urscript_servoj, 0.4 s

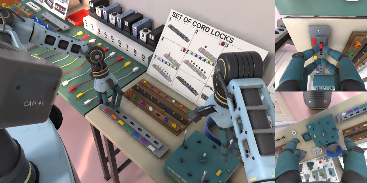R joints 89 1 -73 72 -96 106 160, 471 56 249, 0 0 -100, 0 100 0, 112, tips 19 -66 131, 19 66 131, -19 66 131, -19 -66 131. L joints 50 109 -84 117 -71 48 18, 308 420 52, 13 -32 -94, 93 37 0, 4, tips 19 11 131, 19 -9 131, -19 -6 130, -19 6 130. Torso joints 680. Base. Camera 158 -196 791, 26 63 -73, 92 -40 -2
servoj([1.5523, 0.0156, -1.2775, 1.2625, -1.6809, 1.8436, 2.8006]) # right
rq_move(0) # right
set_thumb([0.019, -0.066, 0.131]) # right
set_index([0.019, 0.066, 0.131]) # right
set_middle([-0.019, 0.066, 0.131]) # right
set_ring([-0.019, -0.066, 0.131]) # right
servoj([0.8808, 1.8999, -1.4619, 2.0447, -1.2343, 0.8369, 0.3111]) # left
rq_move(246) # left
set_thumb([0.019, 0.011, 0.131]) # left
set_index([0.019, -0.009, 0.131]) # left
set_middle([-0.019, -0.006, 0.130]) # left
set_ring([-0.019, 0.006, 0.130]) # left
set_torso([0.680])
set_base([0.000, 0.000, 0.0000])

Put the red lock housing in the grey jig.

servoj([0.8725, 1.8886, -1.4712, 2.0362, -1.2413, 0.8196, 0.3097]) # left
rq_move(255) # left
set_thumb([0.019, 0.004, 0.128]) # left
set_index([0.019, 0.001, 0.127]) # left
set_middle([-0.019, 0.001, 0.127]) # left
set_ring([-0.019, -0.001, 0.127]) # left
set_base([0.000, 0.000, -0.0001])
